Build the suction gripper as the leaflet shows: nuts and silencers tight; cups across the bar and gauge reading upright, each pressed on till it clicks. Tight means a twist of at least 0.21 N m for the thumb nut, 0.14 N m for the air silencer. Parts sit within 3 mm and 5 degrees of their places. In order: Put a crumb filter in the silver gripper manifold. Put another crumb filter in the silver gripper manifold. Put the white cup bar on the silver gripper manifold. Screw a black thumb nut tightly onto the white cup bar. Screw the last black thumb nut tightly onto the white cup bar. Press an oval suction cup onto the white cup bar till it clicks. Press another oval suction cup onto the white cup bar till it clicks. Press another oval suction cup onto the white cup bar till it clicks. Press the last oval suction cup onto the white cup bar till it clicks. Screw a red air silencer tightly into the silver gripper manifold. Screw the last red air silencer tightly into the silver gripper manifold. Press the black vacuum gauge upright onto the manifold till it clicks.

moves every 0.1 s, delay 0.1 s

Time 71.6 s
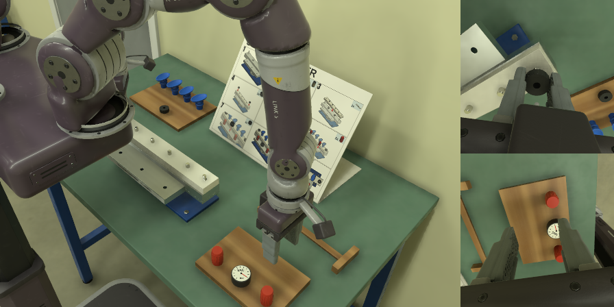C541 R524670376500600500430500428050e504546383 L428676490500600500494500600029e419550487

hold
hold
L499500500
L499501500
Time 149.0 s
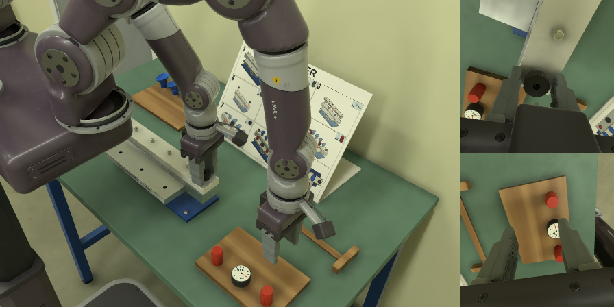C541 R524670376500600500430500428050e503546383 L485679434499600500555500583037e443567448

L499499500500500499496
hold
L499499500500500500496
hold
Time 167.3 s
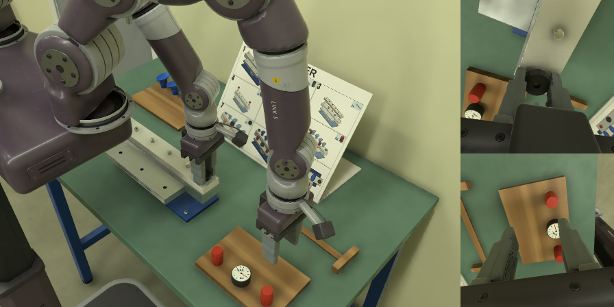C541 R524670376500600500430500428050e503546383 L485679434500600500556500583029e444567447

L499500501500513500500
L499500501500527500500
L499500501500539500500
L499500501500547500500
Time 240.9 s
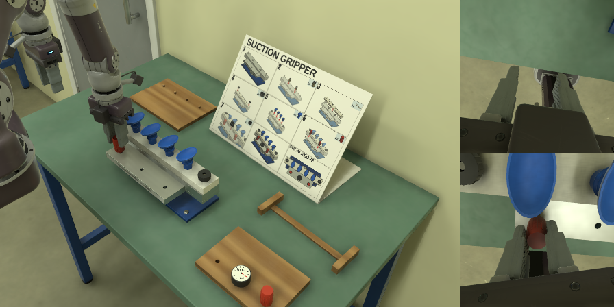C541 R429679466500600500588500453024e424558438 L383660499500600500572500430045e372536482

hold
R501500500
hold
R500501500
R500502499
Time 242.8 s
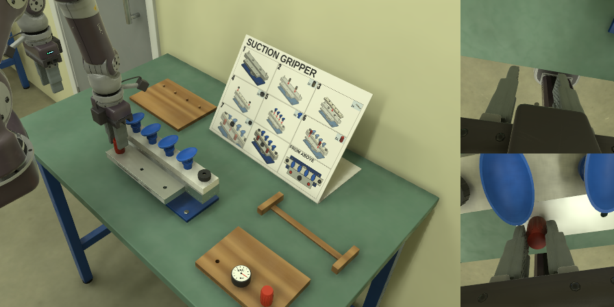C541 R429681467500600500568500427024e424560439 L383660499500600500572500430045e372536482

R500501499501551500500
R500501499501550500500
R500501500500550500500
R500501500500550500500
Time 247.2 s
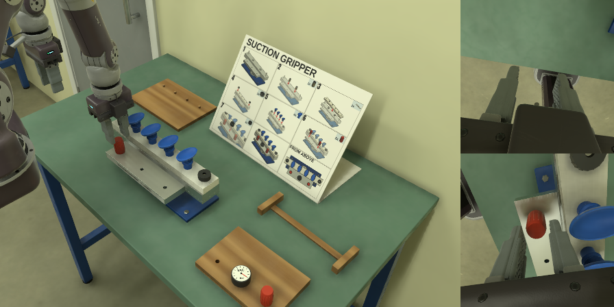C541 R429676466500600501565499576031e424555437 L383660499500600500572500430045e372536482

R500500498500447500500
R499500498500447500500
R500499499500447500500
R500499499500447499500
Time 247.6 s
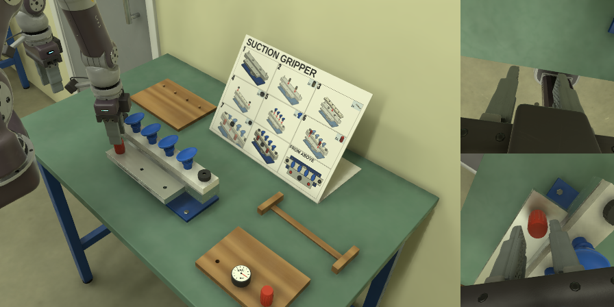C541 R429676466500600501490499600031e424555437 L383660499500600500572500430045e372536482

R500499499500447499500
R500499498500447500500
R500499498500447500500
R500500499500446500500
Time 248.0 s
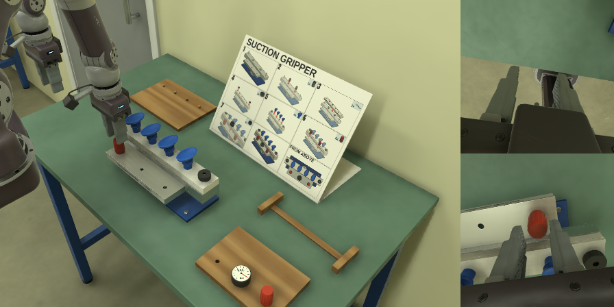C541 R429676466500600501416500554031e424555437 L383660499500600500572500430045e372536482

R500500499500446499500
R500499499500447499500
R500499499500447500500
R500499499500447500500
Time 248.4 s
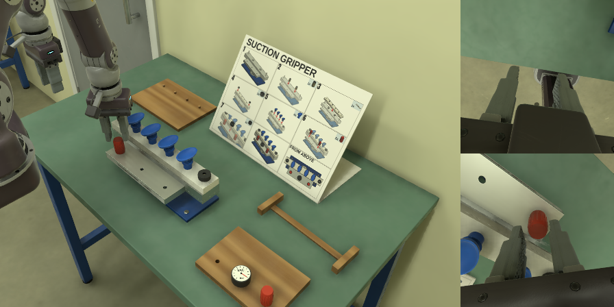C541 R430676466500600501401500487031e424555437 L383660499500600500572500430045e372536482

R500499499500447499500
R500499499500447499500
R500499498500447500500
R500499498500446500500
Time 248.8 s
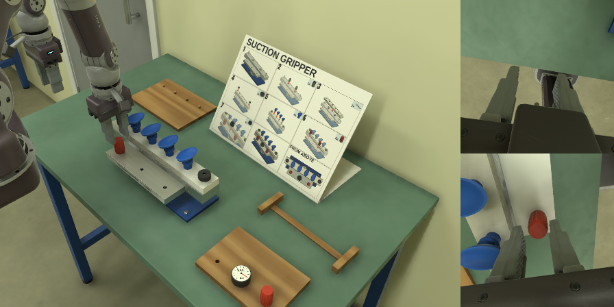C541 R430676466500600501440501420031e424555437 L383660499500600500572500430045e372536482

R500499499500447499500
R500499499500447499500
R500499499500447500500
R500499498500447500500
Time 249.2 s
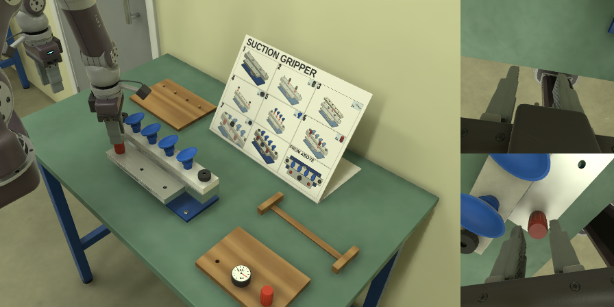C541 R430676467500600500517500401031e424555437 L383660499500600500572500430045e372536482

R500499498500448500500
R500499498500456500500
R500500499501466500500
R500505499501481500500
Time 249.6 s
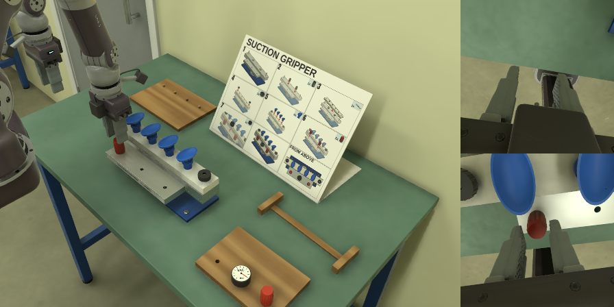C541 R429676467500600500579500439031e424555437 L383660499500600500572500430045e372536482

R500509498
R500509499
R500507499500500500500
hold
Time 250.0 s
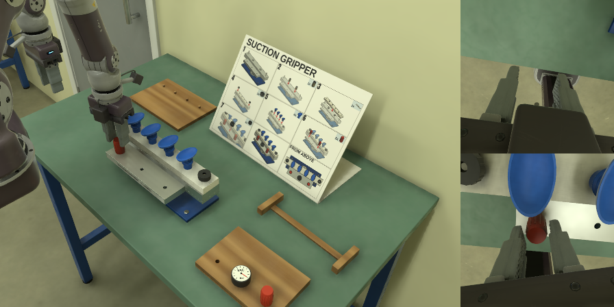C541 R429679467500600500588500453031e424558438 L383660499500600500572500430045e372536482

hold
hold
R500500498500500500496
hold
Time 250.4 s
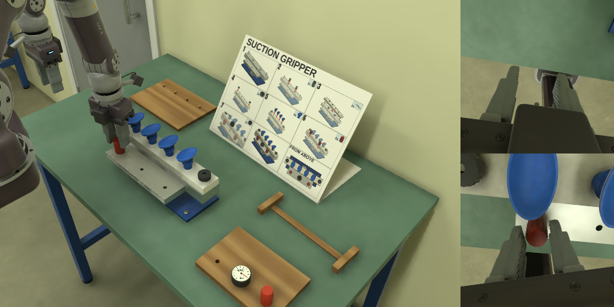C541 R429680467500600500589500454031e424559438 L383660499500600500572500430045e372536482

hold
R500499499500500500496
hold
R500499498501500500496
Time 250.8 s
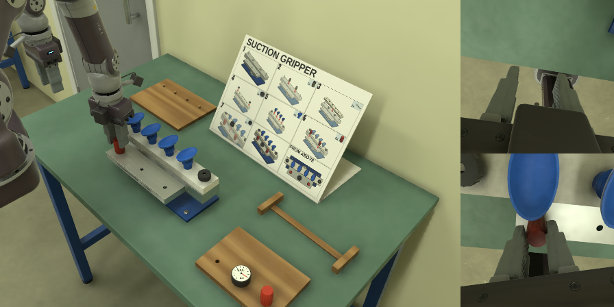C541 R429680467500600500589500454024e424559438 L383660499500600500572500430045e372536482

hold
R500499498500500500496
hold
R500499498500500500505
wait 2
R501499499500513500500
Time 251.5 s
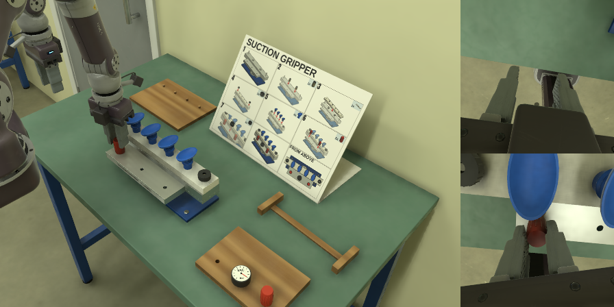C541 R429680467500600501589500454024e424559438 L383660499500600500572500430045e372536482

R501499499500528500500
R501499499500540500500
R501499499500548500500
R501499499500552500500
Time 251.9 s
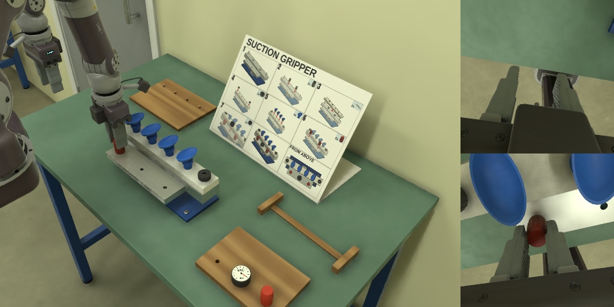C541 R429680467500600501559500419024e424559438 L383660499500600500572500430045e372536482

R501498499500553501500
R501498499500553501500
R501498499500552500500
R500498499500552500500
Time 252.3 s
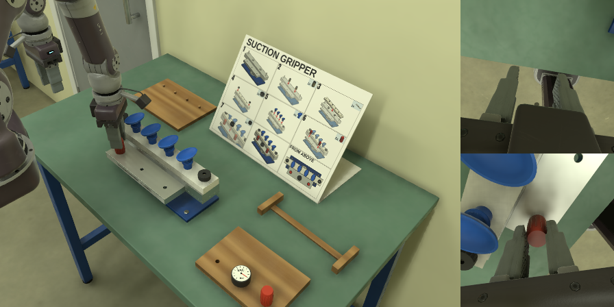C541 R430680466500600500474500403024e424559438 L383660499500600500572500430045e372536482

R500498499500553500500
R500498499500553500500
R501498499500553500500
R501498499501553500500
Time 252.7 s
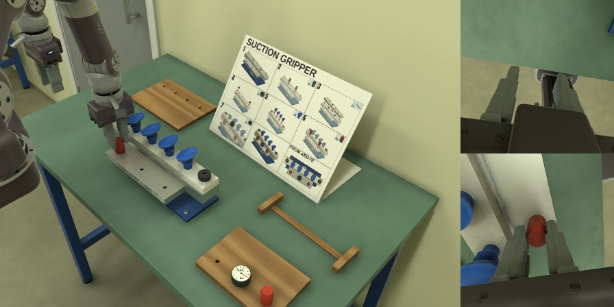C541 R430680466500600500418500442024e424559438 L383660499500600500572500430045e372536482

R500499499501551500500
R501499499500543500500
R501499499500534500500
R501499499501519500500
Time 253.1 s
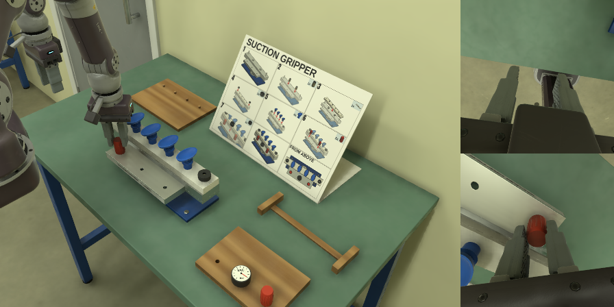C541 R429681466500600500400500508024e424559438 L383660499500600500572500430045e372536482

R501499499501506500500
hold
hold
R501499499500513500500
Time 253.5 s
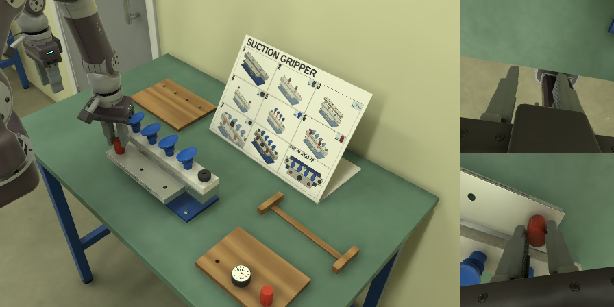C541 R429681466500600500402500519024e424559438 L383660499500600500572500430045e372536482

R501498499500527500500
R501498499501539500500
R501499499501548500500
R501498499501552501500
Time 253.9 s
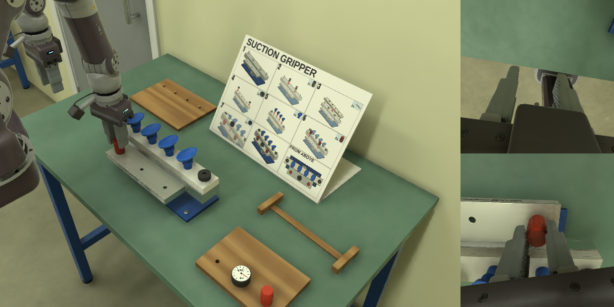C541 R429681466501600500420500561024e424559438 L383660499500600500572500430045e372536482

R501499499501553501500
R501499499500553500500
R501499499500552500500
R501499499501552500500
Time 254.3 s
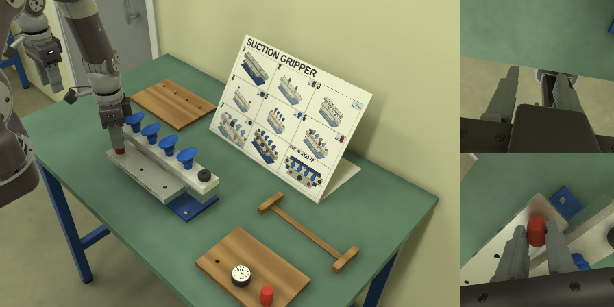C541 R429681466500600500487500599024e424559438 L383660499500600500572500430045e372536482

R501499499501553500500
R501499499501553500500
R501499498501553500500
R501499498500553500500
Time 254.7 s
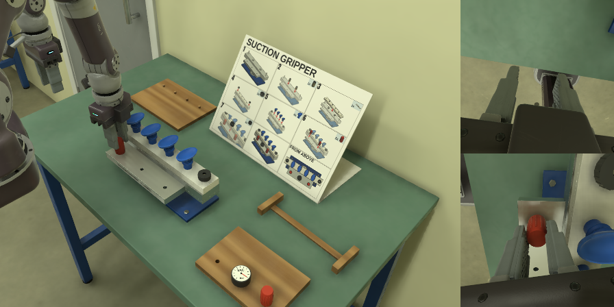C541 R429681466500600500569500572024e424559438 L383660499500600500572500430045e372536482

R501499498500551500500
R501499499500543500500
R501499499500534500500
R501499499501519500500
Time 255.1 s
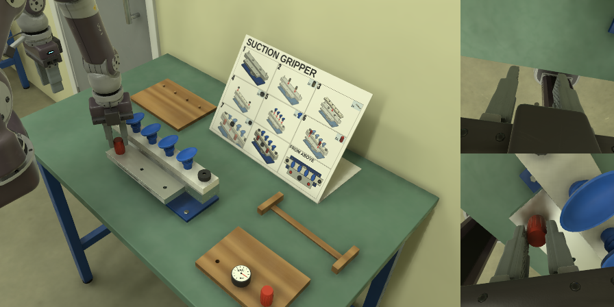C541 R429681467500600500598500521024e424559438 L383660499500600500572500430045e372536482

hold
R501499499500501500500
hold
hold
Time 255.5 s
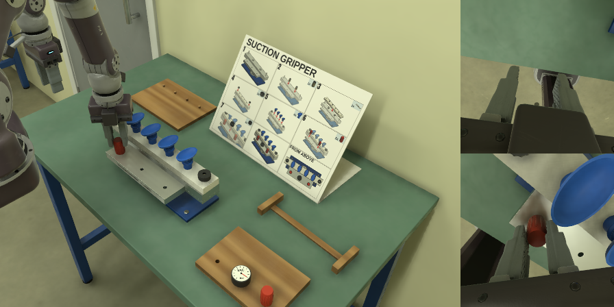C541 R429681467500600500600500509024e424559438 L383660499500600500572500430045e372536482

R501499499500500500514
R501499499500499500507
hold
hold
hold
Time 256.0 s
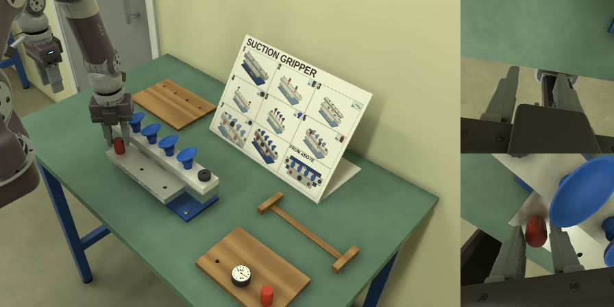C541 R429681467500600500599500510031e424559438 L383660499500600500572500430045e372536482

R499496498
R499493498
R500490499
R500488499500498500500
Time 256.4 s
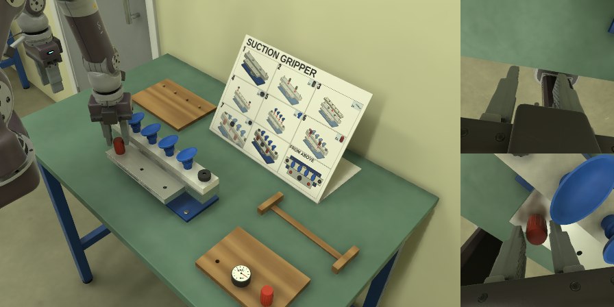C541 R429679466500600500599500510031e424558438 L383660499500600500572500430045e372536482

R500491499500487500500
R499496499500473500500
R499499499500460500500
R500499499500452500500
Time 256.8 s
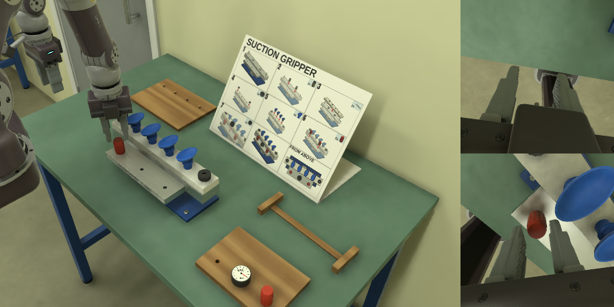C541 R429676467500600500595500530031e424556437 L383660499500600500572500430045e372536482

R500499498500448500500
R500499498500447500500
R500499498500447500500
R500499499501447500500
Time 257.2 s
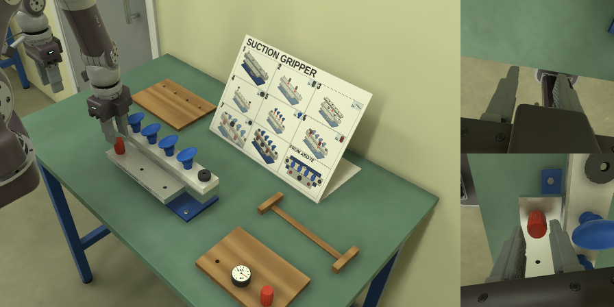C541 R429676466500600500548500587031e424556437 L383660499500600500572500430045e372536482

R500499499501446500500
R501499498500446499500
R501499498500447499500
R500499499500447500500
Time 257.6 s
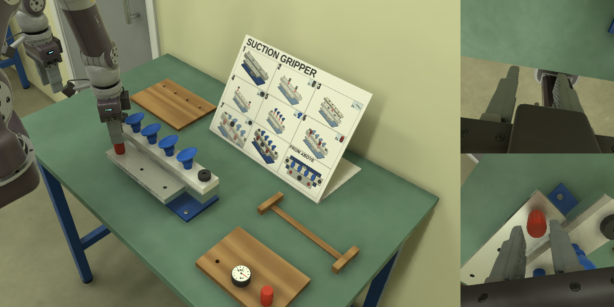C541 R429676466500600501470499595031e424555437 L383660499500600500572500430045e372536482

R500500499500447500500
R500500499500447499500
R500499498500447499500
R500499498500447500500
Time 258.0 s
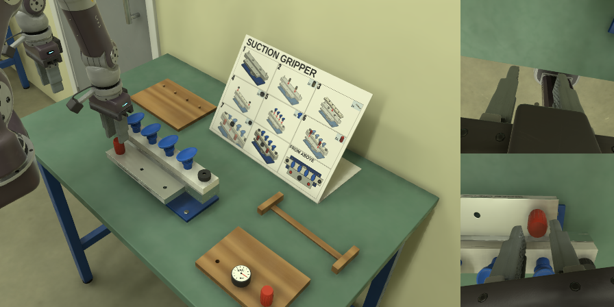C541 R430676466500600501407500536031e424555437 L383660499500600500572500430045e372536482

R500499498500447500500
R500499499500447499500
R500499499500447499500
R500500498500447499500
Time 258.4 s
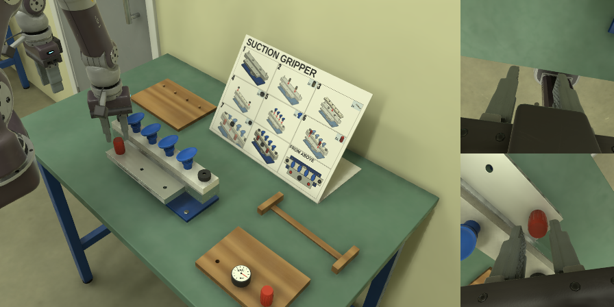C541 R430676466500600501405500467031e424555437 L383660499500600500572500430045e372536482

R500499498500447500500
R500499499500446500500
R500499499500447499500
R500499499500447499500
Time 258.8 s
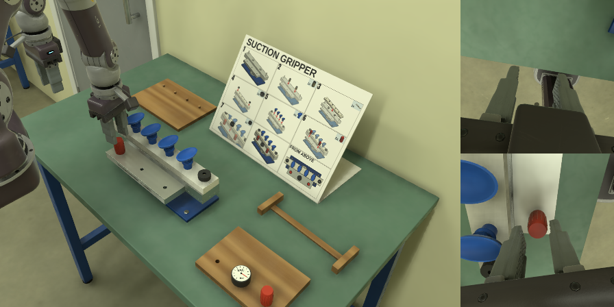C541 R430676466500600501458500409031e424555437 L383660499500600500572500430045e372536482

R500499499500447500500
R500499499500447500500
R500499499500447500500
R500500499500448500500
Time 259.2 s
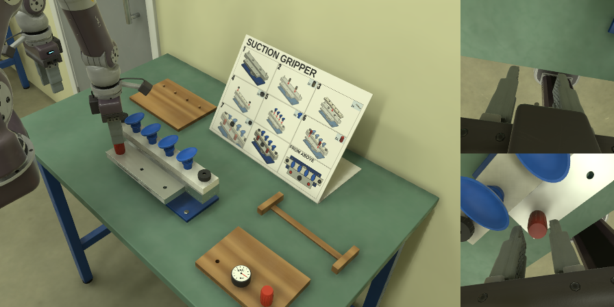C541 R430676467500600500536500407031e424555437 L383660499500600500572500430045e372536482

R500500498501455500500
R500500498501466500500
R500504498500481500500
R499510498
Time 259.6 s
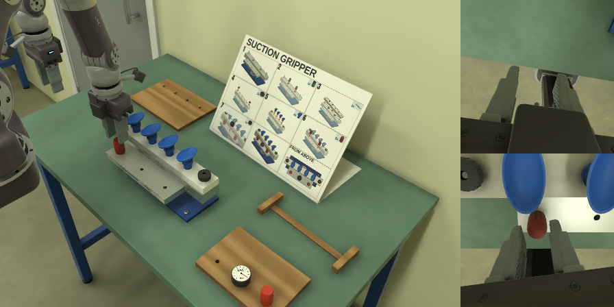C541 R429676467500600501586500449031e424556437 L383660499500600500572500430045e372536482

R499510498
R500507498
R500503499
R500501499
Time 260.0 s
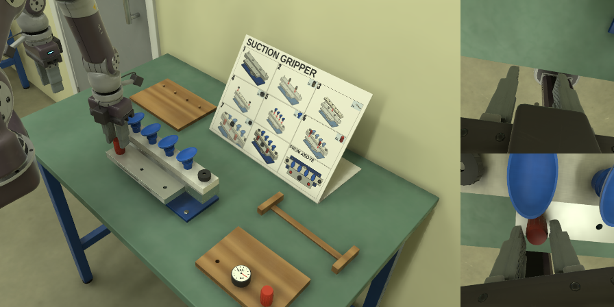C541 R429680466500600500588500453031e424559438 L383660499500600500572500430045e372536482

hold
hold
R500499498500500500496
hold
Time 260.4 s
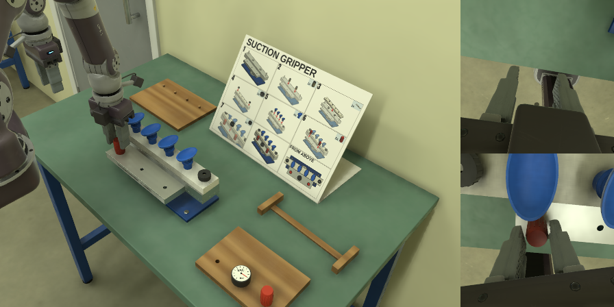C541 R429681467500600500588500453031e424560438 L383660499500600500572500430045e372536482

R500499499501500500496
hold
R500499499500500500496
hold
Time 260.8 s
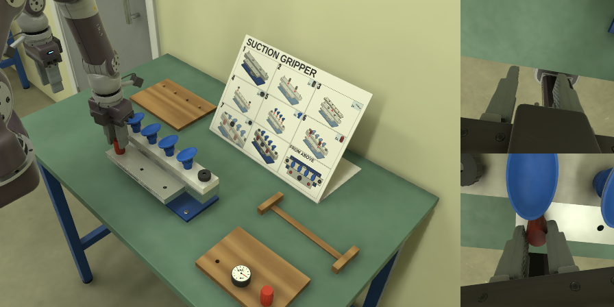C541 R429681466500600501588501453024e424559438 L383660499500600500572500430045e372536482

R500499499500500500496
hold
R500499499500500499505
hold
hold
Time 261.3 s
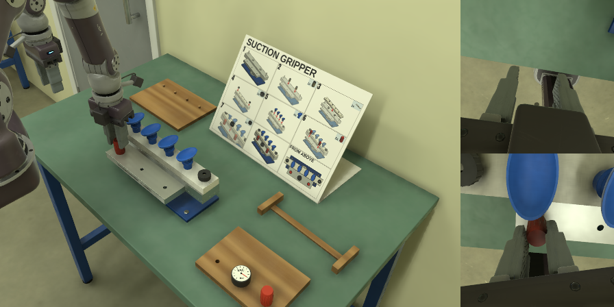C541 R429681466500600500588500453024e424559438 L383660499500600500572500430045e372536482

R500499499500512500500
R500499499500526500500
R500499499500538500500
R500499499500546500500
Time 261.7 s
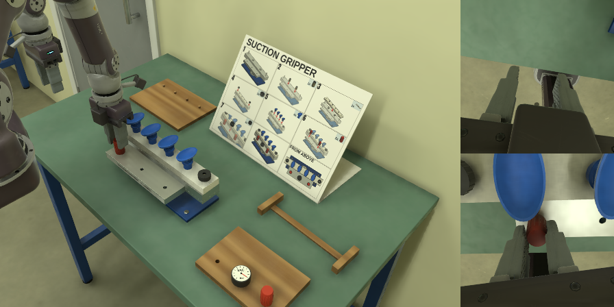C541 R429681467500600500578500438024e424560438 L383660499500600500572500430045e372536482

R500499499500549500500
R500499499501549500500
R500499499501550500500
R500498499500550501500
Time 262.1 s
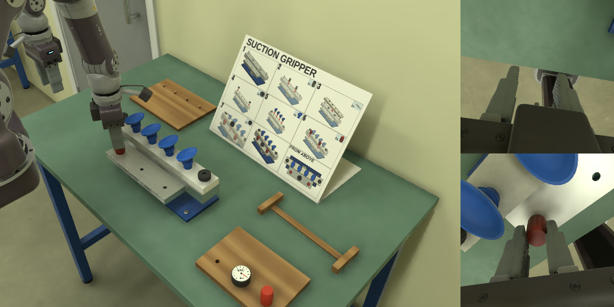C541 R429681466500600501509500400024e424560438 L383660499500600500572500430045e372536482

R500499499500550501500
R500499499500550500500
R500499499500550500500
R500499498501549500500
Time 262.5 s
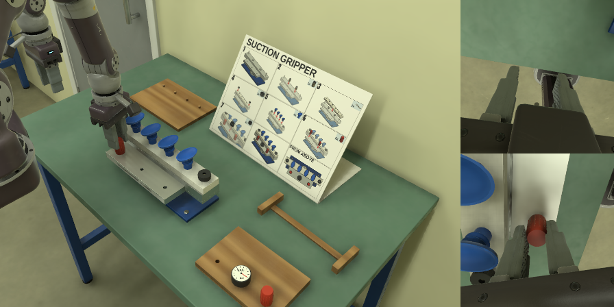C541 R429681466500600500446500416024e424560438 L383660499500600500572500430045e372536482

R500499498501550500500
R500499498500550501500
R500499498500549501500
R500499498500550500500
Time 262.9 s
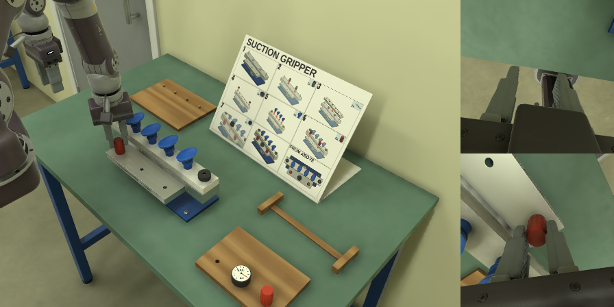C541 R429681466500600500403500475024e424560438 L383660499500600500572500430045e372536482

R500499498500550500500
R500499498501549501500
R500499499501550501500
R499498499500550501500
